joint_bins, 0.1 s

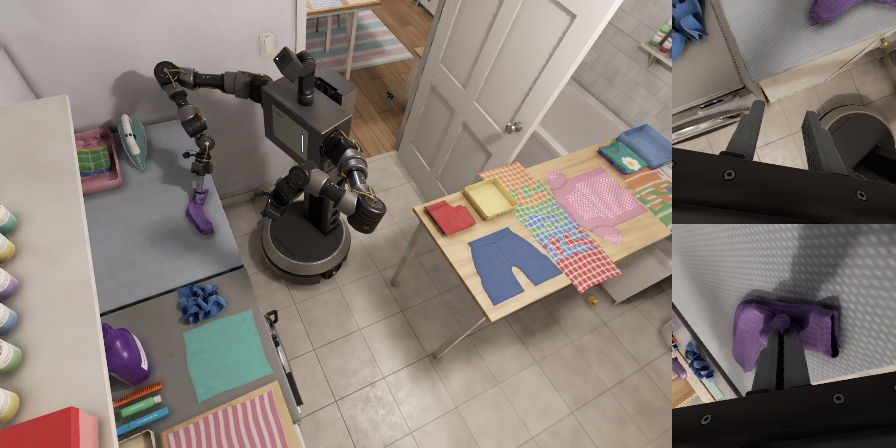R joints 100 47 -122 133 -34 -40 33, 498 -191 882, 56 35 -75, -62 -42 -66, 3. L joints 117 53 -88 134 -71 8 122, 466 220 1070, 35 -35 -87, -80 -59 -9, 38. Torso joints 679. Base. Camera 924 897 2238, -45 -34 -83, -70 71 9

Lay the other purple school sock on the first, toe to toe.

126 130 129 128 131 127 124 8 128 128 128 128 128 128 128 89 128 128 128 128
